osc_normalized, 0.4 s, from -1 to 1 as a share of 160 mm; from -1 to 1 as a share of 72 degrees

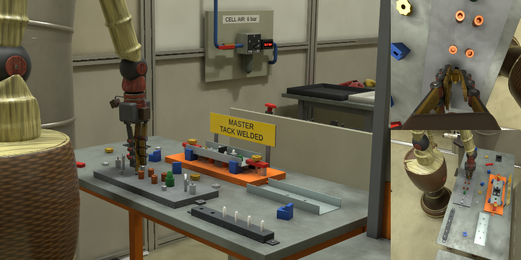R 421 102 61, 1 0 -100, -88 -47 -1, 18. Base. Camera -264 -1592 530, 45 87 -20, 89 -46 0

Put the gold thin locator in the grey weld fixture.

[0.002, -0.017, 0.001, 0.000, 0.000, 0.000, 0.79, 0.000, 0.000, 0.000]
